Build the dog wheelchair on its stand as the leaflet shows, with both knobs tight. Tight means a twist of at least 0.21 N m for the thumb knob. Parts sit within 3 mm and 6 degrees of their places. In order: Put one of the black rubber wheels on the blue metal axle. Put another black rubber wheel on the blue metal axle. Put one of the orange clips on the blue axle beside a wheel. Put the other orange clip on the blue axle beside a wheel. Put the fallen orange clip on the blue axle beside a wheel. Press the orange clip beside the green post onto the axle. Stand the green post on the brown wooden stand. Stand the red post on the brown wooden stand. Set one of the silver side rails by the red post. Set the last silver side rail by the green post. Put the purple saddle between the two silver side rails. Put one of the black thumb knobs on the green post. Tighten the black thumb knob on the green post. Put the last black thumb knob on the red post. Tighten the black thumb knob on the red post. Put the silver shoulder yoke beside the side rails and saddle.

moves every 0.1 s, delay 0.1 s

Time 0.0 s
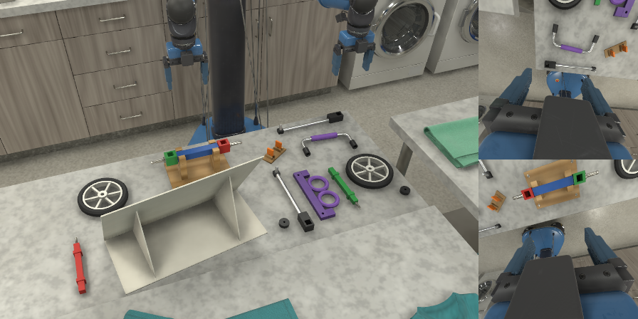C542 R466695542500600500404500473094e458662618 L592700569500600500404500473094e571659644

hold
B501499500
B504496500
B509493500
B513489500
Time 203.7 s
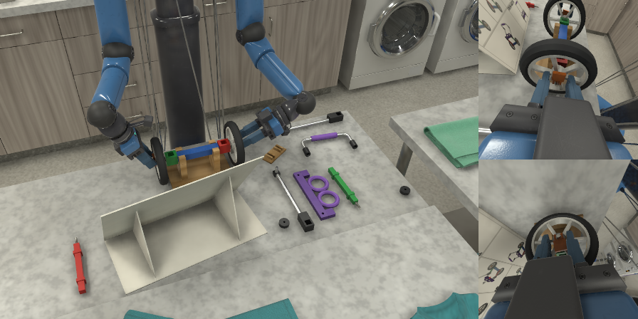C542 R438744511544588516467500594025e408692582 L505743535414541470467500594032e514692615

hold
hold
R500500500
R500500500501500500494
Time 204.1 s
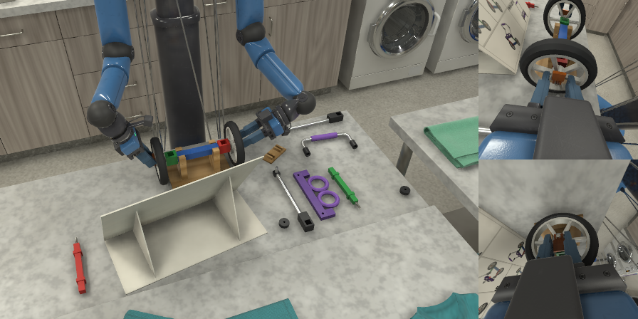C542 R438744511545588515467500594023e408692582 L505743535414541469467500594032e514692615

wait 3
R500500500500500500500
hold
hold
R499500500
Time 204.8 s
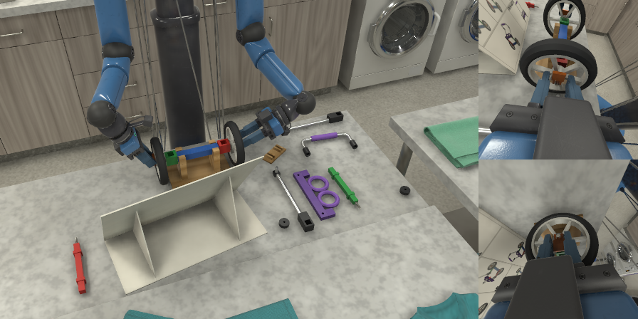C542 R438744511545588516467500594023e408692582 L505743535414541470467500594032e514692615

hold
hold
hold
hold
R500501500
hold
R500500500
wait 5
R499500500500500500514
R499500500500500500509
hold
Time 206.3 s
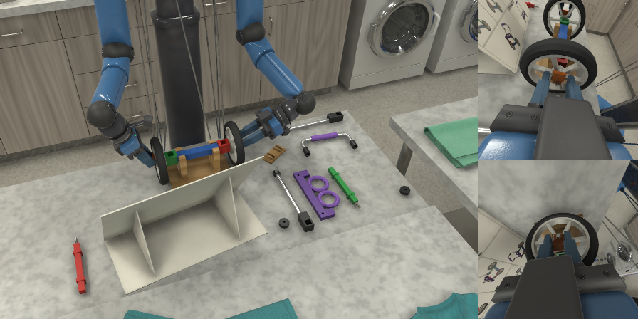C542 R438744511545588515467500594023e408692582 L505743535414541469467500594032e514692615

hold
hold
hold
hold
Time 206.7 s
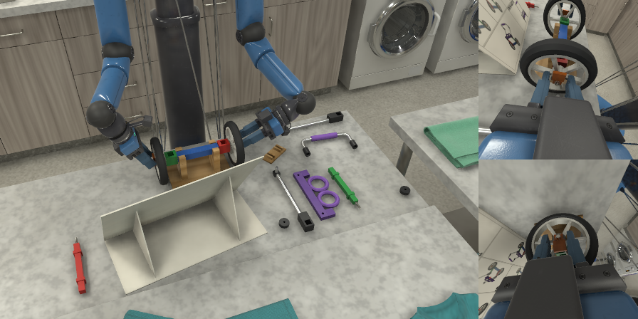C542 R438744511545588516467500594032e408692582 L505743535414541470467500594032e514692615

hold
R499499500 L501499501
R498497500 L503498501
R495495499 L506497502
R492494497 L508496503
R490494494500501500500 L512496503501500500500
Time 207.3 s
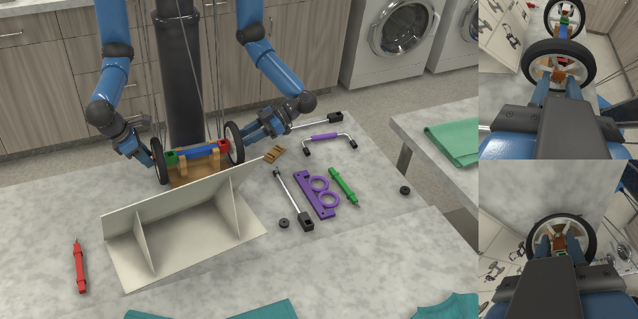C542 R437743511545588516467500594032e408692582 L507742535414541469466500594032e514692615

R490494492500502500500 L515495501503499499500
R490494489500505501500 L515495499506498498500
R491494484499508501500 L515497497508497498500
R493496479498510500500 L516497493510496497500
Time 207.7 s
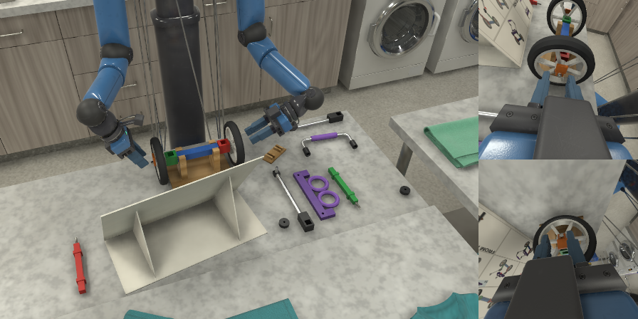C542 R432740507545588514471500596032e408692579 L513740536415543470465496593032e516692614

R494498475498513500500 L517497490512495496500
R494498471498516500500 L518498489514494496500
R495499469498517500503 L518498489515493495500
R494500469498517500500 L518498489514493495500
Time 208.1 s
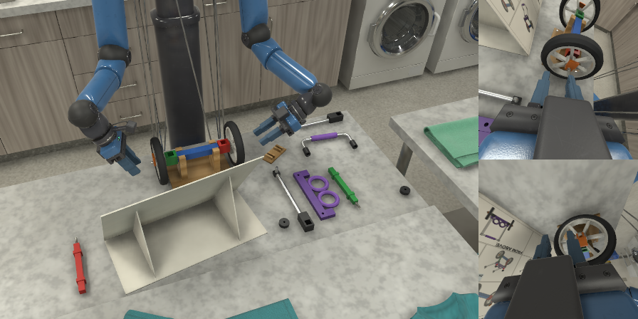C542 R429739496546589502490503599032e407691575 L520739532420553472457481588032e519692610

R492500470498516499500 L518498489513492495503
R491499470498517499500 L519498490514492495500
R490498471498517499495 L519498489513492494500
R490499472497517498500 L519499489513491494496
